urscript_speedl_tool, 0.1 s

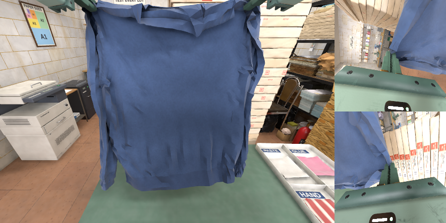R 213 -88 440, -21 31 93, 0 -95 32, 3. L -199 -85 439, 21 31 93, 0 95 -32, 3. Base. Head 0 27. Camera 1503, 0 46 89, 100 0 0

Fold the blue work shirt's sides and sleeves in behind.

speedl(in_tool([0.038, -0.454, -0.151, 1.01, -0.03, 0.25]), a=5) # right
rq_move(251) # right
speedl(in_tool([0.030, 0.437, -0.169, -1.03, -0.03, -0.20]), a=5) # left
rq_move(252) # left
set_base([0.000, 0.000, 0.00])
set_head([0.00, 0.00])
